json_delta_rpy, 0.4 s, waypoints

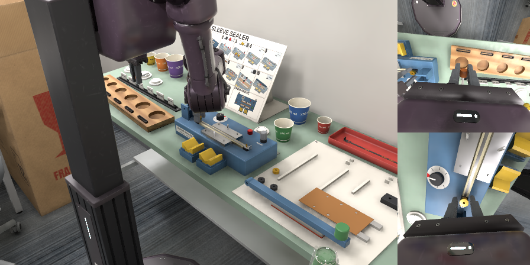R 340 70 83, 0 -1 -100, -95 -32 0, 29. L 248 295 190, 0 0 -100, 5 100 0, 17. Base. Camera -479 -870 779, 56 65 -52, 73 -68 -6

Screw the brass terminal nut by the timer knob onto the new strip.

{"right": {"position": {"x": 1.3, "y": -0.1, "z": -0.8}, "rotation": {"roll": 0.3, "pitch": 0.2, "yaw": 20.7}}, "left": {"position": {"x": -0.1, "y": -0.1, "z": 0.1}, "grip": 0.00}}
